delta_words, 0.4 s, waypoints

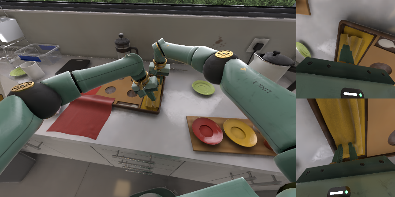R 63 433 529, 1 100 5, -98 0 21, 19. L 25 409 369, 39 92 2, -91 38 19, 0. Base. Head -12 48. Camera 455, 0 74 67, 100 0 0

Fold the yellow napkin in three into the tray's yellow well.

R up 5 near 1 tipaway 0 open 1 L right 1 down 1 tipleft 1 B500500500 E501500
